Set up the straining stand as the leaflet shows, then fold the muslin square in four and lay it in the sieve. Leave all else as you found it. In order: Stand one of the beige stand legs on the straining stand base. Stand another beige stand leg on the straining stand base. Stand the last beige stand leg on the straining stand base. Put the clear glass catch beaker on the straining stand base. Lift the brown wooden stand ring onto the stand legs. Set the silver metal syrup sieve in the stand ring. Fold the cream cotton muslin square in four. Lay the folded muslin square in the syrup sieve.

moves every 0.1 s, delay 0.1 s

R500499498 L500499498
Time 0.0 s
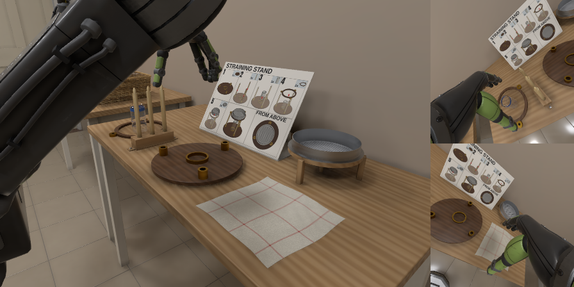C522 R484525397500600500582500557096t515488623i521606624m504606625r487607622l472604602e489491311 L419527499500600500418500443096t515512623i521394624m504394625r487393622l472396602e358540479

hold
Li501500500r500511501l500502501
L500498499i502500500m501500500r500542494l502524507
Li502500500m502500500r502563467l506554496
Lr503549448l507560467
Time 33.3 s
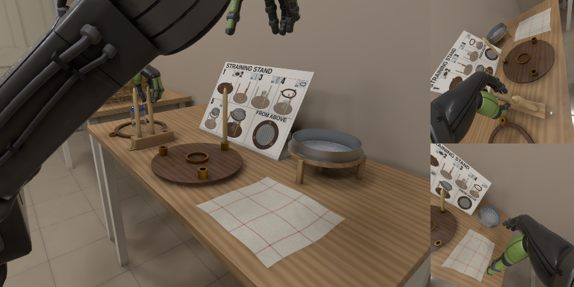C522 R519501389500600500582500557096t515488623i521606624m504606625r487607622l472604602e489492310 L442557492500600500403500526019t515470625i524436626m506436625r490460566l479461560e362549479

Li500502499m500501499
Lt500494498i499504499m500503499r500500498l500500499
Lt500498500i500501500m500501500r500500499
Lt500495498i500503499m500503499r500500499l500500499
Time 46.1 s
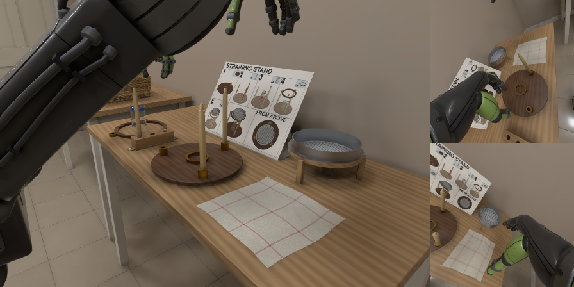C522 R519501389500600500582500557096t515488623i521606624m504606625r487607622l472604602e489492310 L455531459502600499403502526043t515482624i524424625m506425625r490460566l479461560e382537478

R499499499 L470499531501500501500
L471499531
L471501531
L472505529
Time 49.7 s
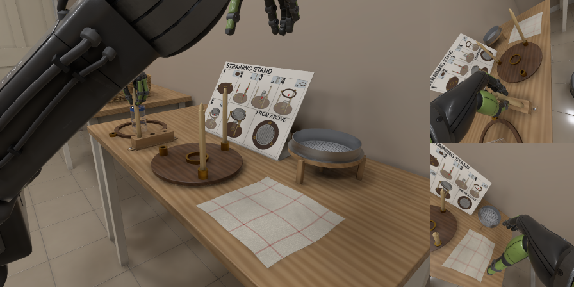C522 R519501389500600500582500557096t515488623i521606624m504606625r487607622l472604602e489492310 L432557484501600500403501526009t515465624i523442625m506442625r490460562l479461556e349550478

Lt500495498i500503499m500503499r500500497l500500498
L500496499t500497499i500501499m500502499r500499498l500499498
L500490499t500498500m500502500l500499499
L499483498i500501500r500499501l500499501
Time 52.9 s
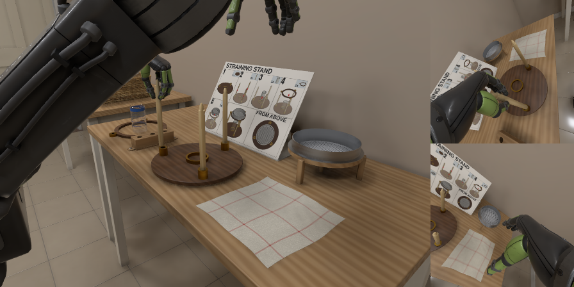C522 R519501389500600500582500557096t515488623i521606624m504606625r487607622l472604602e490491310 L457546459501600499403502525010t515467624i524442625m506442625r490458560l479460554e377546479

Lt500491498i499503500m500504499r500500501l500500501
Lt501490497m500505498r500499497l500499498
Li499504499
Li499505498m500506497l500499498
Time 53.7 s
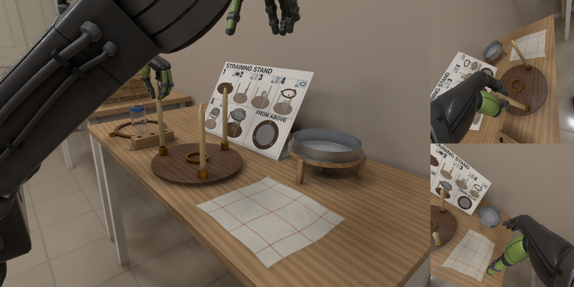C522 R519501389500600500582500557096t515488623i521606624m504606625r487607622l472604602e490491310 L457546459501600499403502525008t515466624i523443625m506442625r490457557l478458552e377546479

hold
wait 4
L500499500i500503499r500499499l500500499
L501500500
L501501499
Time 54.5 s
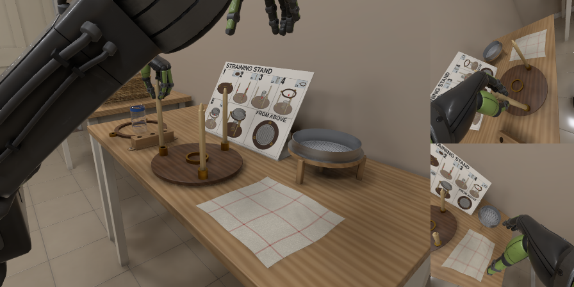C522 R519501389500600500582500557096t515488623i521606624m504606625r487607622l472604602e490491310 L457546459501600499403502525008t515466624i524443625m506442625r490457556l478458551e377546479

L500501499
L500501499
hold
L499500499
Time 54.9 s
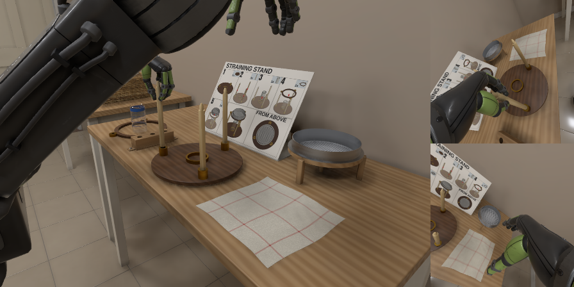C522 R519501389500600500582500557096t515488623i521606624m504606625r487607622l472604602e490491310 L458547459501600499403502525008t515466624i524443625m506442625r490457556l478458551e377547479

L499501499
hold
L500501499
L500502499
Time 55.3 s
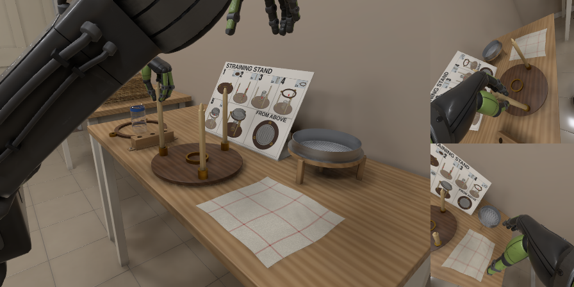C522 R519501389500600500582500557096t515488623i521606624m504606625r487607622l472604602e490491310 L457548459501600499403502525008t515466624i524443625m506442625r490457556l478458551e377547479

L500503498
L499503498
L499503499
L500503500
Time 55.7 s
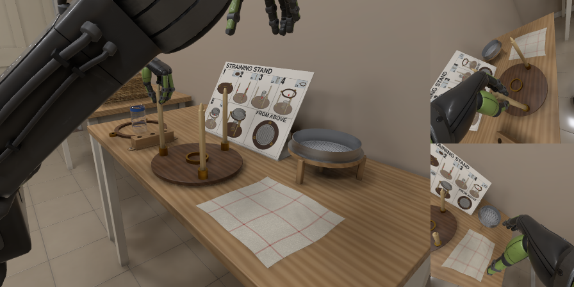C522 R519501389500600500582500557096t515488623i521606624m504606625r487607622l472604602e490491310 L458550459501600499403502525008t515466624i524443625m506442625r490457556l478458551e377548479

L500503499
L499504499
L499504499
L499504499
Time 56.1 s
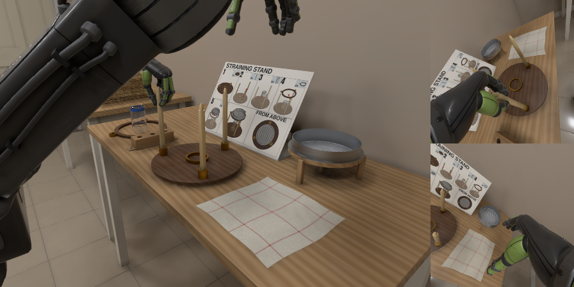C522 R519501389500600500582500557096t515488623i521606624m504606625r487607622l472604602e490491310 L458552459501600499403502525008t515466624i524443625m506442625r490457556l478458551e376549479

L500503499
L500503499
L500503499
L499502499
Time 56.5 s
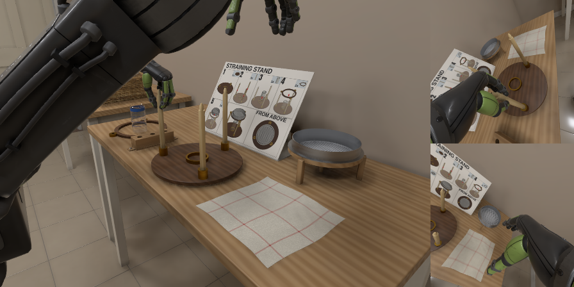C522 R519501389500600500582500557096t515488623i521606624m504606625r487607622l472604602e490491310 L458554459501600499403502525008t515466624i524443625m506442625r490457556l478458551e375550479

L499501499
L499501499
L499501499
L499501499
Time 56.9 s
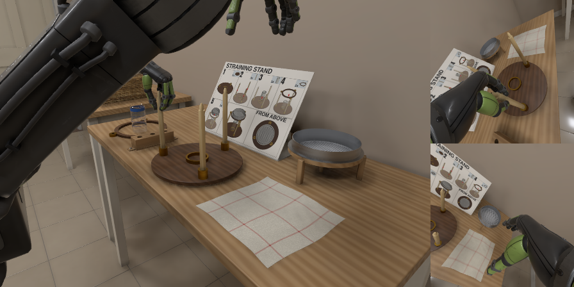C522 R519501389500600500582500557096t515488623i521606624m504606625r487607622l472604602e490491310 L458555459502600499403502525008t515466624i524443625m506442625r490457556l478458551e375551479

hold
L500499499
hold
hold
hold
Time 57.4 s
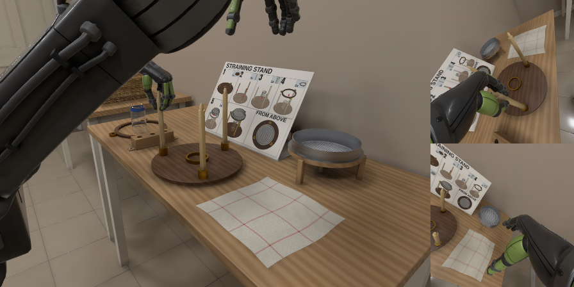C522 R519501389500600500582500557096t515488623i521606624m504606625r487607622l472604602e490491310 L458555459501600499403502525008t515466624i524443625m506442625r490457556l478458551e375551479

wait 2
Li499502499
Lt500496499i500501500m500503499
Lt500501500i501500500m500499500
Lt500502500i500498500m500498500
Lt500504500i500496500m500496500
Lt500511500i501487500m500487500r500502502l500501502
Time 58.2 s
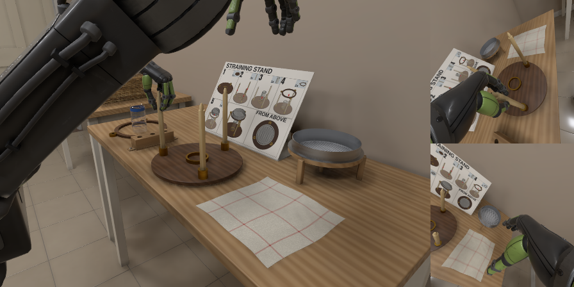C522 R519501389500600500582500557096t515488623i521606624m504606625r487607622l472604602e490491310 L458555459501600499403502525012t515468624i524441625m506441625r490457556l478458551e375551479

Lt500515500i500484500m500483500r500501504l500501503
Lt500511500m500488500r500502507l501502506
Li499494500l501501504
Li499498500r500500503l500500503
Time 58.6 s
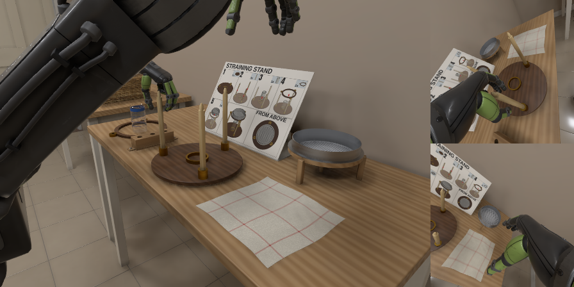C522 R519501389500600500582500557096t515488623i521606624m504606625r487607622l472604602e490491310 L458555459501600499403502525040t515481624i525426625m506425625r490458560l478460554e375551479

Lr500500502l500500502
Lr500500502
Lr500501503l501501502
hold
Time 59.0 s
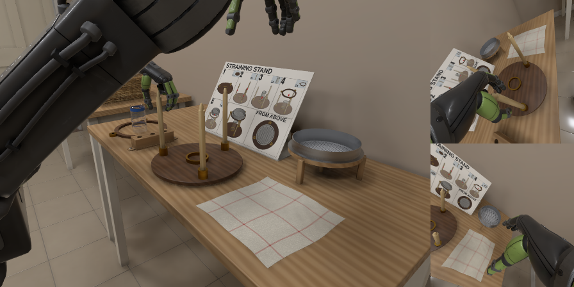C522 R519501389500600500582500557096t515488623i521606624m504606625r487607622l472604602e490491310 L458555459501600499403502525043t515482624i524424625m506424625r490459565l478460558e375551479

hold
L500492499t500507500i500493500m500493500
L500484499t500519500i500481500m500481500
L500475499t500522500i500482500m500479500
L500468499i500486500
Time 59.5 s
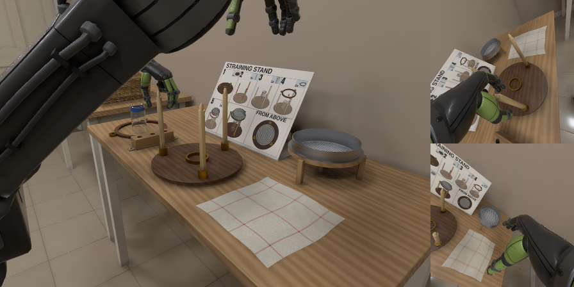C522 R519501389500600500582500557096t515488623i521606624m504606625r487607622l472604602e490491310 L458552459501600499403502525060t515490625i524416626m506415626r490460566l479461559e376549479

L500462499i500493500
L499460501
L495467509501498500500m500499500
L491477517501496500500
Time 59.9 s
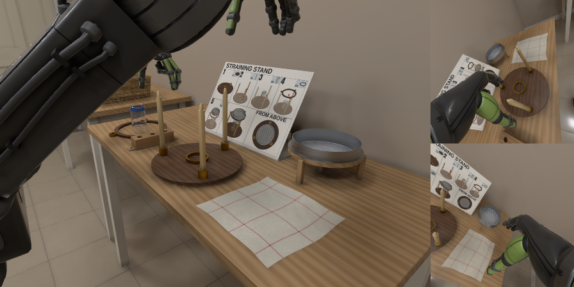C522 R519501389500600500582500557096t515488623i521606624m504606625r487607622l472604602e490491310 L458539459502600499403502525090t515506624i524401625m506402626r490460566l479461559e382541478

L487489523500491500500
L485497525500487500500
L483501529500485500500
L482503533500485500500
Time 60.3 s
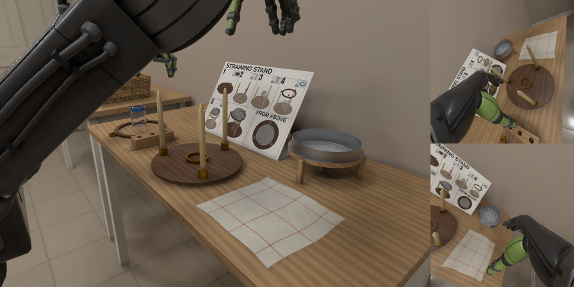C522 R519501389500600500582500557096t515488623i521606624m504606625r487607622l472604602e490491310 L453531468501600499401502513090t515506624i524401625m506401626r490460566l479461559e378538479

L481504535501485500500
L480505536501485501500
L480506535500485501500
L481506535500485500500
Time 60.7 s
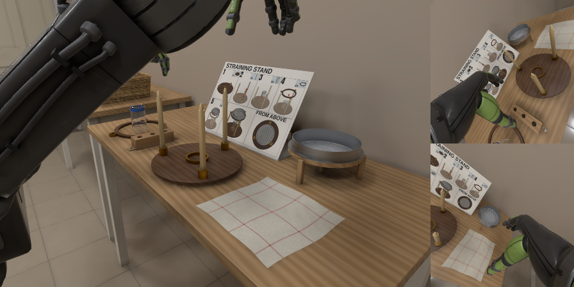C522 R519501389500600500582500557096t515488623i521606624m504606625r487607622l472604602e490491310 L445533484501600500400501491090t515506624i524401625m506401626r490460566l479461559e369539480

L481504535501485500500e482499500
L481502535501485501500
L482502534501484500500
L483504531500484500500
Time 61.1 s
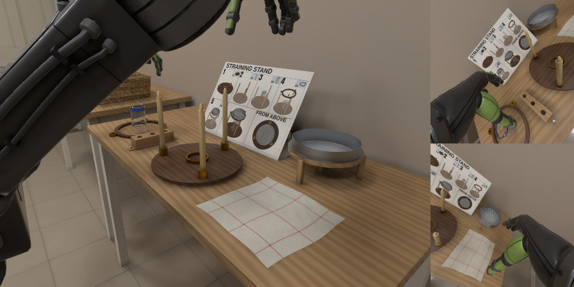C522 R519501389500600500582500557096t515488623i521606624m504606625r487607622l472604602e490491309 L437536500501600500405500469090t515506624i524401625m506401626r490460566l479461559e361539480

L485504525500485501500
L488504520501486501500
L488507520501488500500
L487513522501491500500
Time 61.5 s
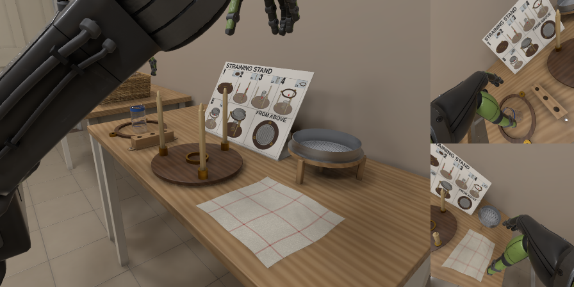C522 R519501389500600500582500557096t515488623i521606624m504606625r487607622l472604602e490491309 L431538512500600500415500448090t515506624i524401625m506401626r490460566l479461559e358539479

L486520523500494500500
L486527523500495500500
L487532519501495500500
L489534514501495500500
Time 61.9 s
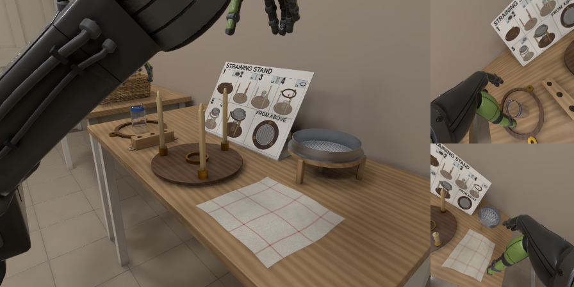C522 R519501389500600500582500557096t515488623i521606624m504606625r487607622l472604602e490491309 L425547522500600500421500439090t515506624i524401625m506401626r490460566l479461559e352542479

L492531509500496500500
L495526505
L498519501
L499513499
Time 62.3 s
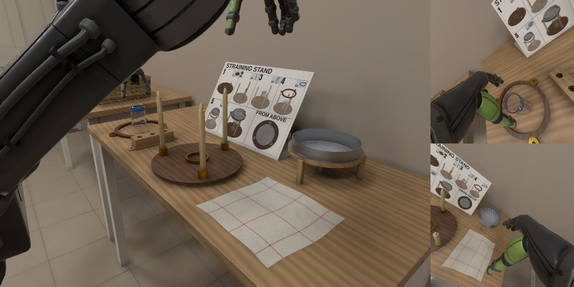C522 R519501389500600500582500557096t515488623i521606624m504606625r487607622l472604602e490491309 L422561527500600500424500435090t515506624i524401625m506401626r490460566l479461559e345546477

L500506498
hold
hold
L500502499
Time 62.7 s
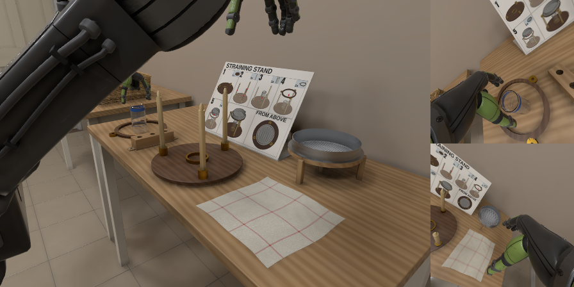C522 R519501389500600500582500557096t515488623i521606624m504606625r487607622l472604602e490491309 L421565527500600500424500435090t515506624i524401625m506401626r490460566l479461559e343547477

L500507499
L499512498
L499514498
L500515498
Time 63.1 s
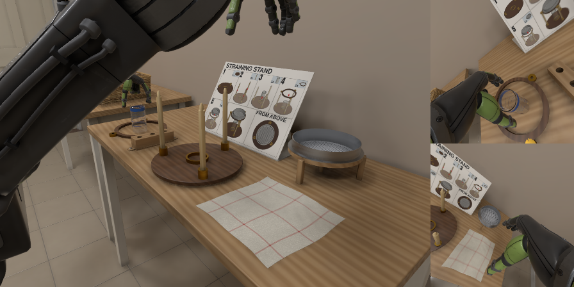C522 R519501389500600500582500557096t515488623i521606624m504606625r487607622l472604602e490491309 L421569527500600500424500435090t515506624i524401625m506401626r490460566l479461559e342548476

L500514498501499500500
L499511499
L499507499
L500504498
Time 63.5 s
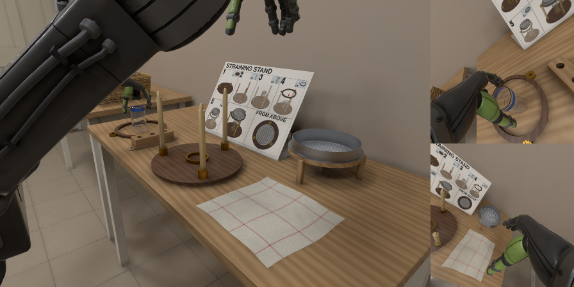C522 R519501389500600500582500557096t515488623i521606624m504606625r487607622l472604602e490491309 L421575527500600501425500434090t515506624i524401625m506401626r490460566l479461559e340549475

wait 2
L500498499
Lt500494500i500506500m500505500
Lt500488500i500512500m500511500
Lt500489500i500511500m500511500
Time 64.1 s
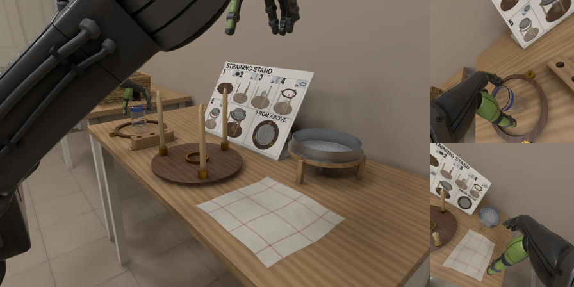C522 R519501389500600500582500557096t515488623i521606624m504606625r487607622l472604602e490491309 L421576527500600501425500434087t515504625i524403626m506402626r490460566l479461559e339549475

Lt500489500i500511500m500512500
Lt500489500i500511500m500512500
Lt500489500i500510500m500510500
Lt500498500i500501500m500501500r500500499
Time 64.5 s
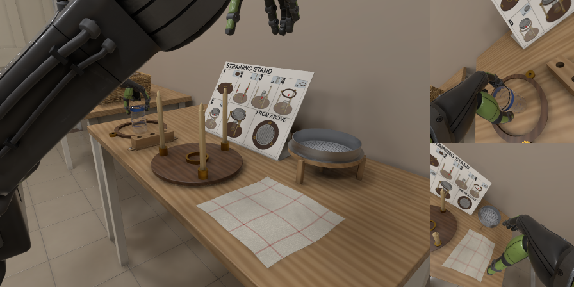C522 R519501389500600500582500557096t515488623i521606624m504606625r487607622l472604602e490491309 L421576527500600501425500434056t515489625i524419626m506418626r490460566l479461559e339549475

Lt500493500i499501500m500501499r500500497l500499498
Lt501487498i499504499m500504498
Li499506499m500505498r500500497l501500497
Lt501486498i500510499m500509498r500500497l501500498
